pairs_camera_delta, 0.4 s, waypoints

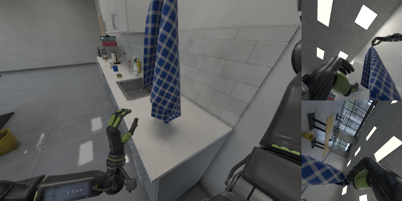R 55 -399 251, -55 -31 78, -83 11 -54, 0, tips 15 40 125, 21 49 125, 6 48 126, -13 47 122, -27 49 109. L -76 62 394, 49 -69 52, 52 72 46, 35, tips 15 -21 124, 21 -70 125, 4 -73 125, -12 -74 122, -28 -76 109. Head -28 33. Camera 524, 0 -84 -55

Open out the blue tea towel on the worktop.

R: position x=-13 y=-9 z=-32 rotation rx=+0.1 ry=+0.0 rz=-0.1 thumb thumb_x=+5 thumb_y=+37 thumb_z=-20 index index_x=-3 index_y=-21 index_z=-10 middle middle_x=-1 middle_y=-11 middle_z=-6 ring ring_x=+0 ring_y=+1 ring_z=+0 little little_x=+0 little_y=+0 little_z=+0 | L: position x=-17 y=-24 z=-7 rotation rx=-9.6 ry=+11.9 rz=-6.3 grip=+2 thumb thumb_x=+0 thumb_y=+1 thumb_z=+0 index index_x=+0 index_y=-3 index_z=+0 middle middle_x=+0 middle_y=+1 middle_z=+0 ring ring_x=+0 ring_y=+0 ring_z=+0 little little_x=+0 little_y=+0 little_z=+0 | head pan=+0.0 tilt=+0.1
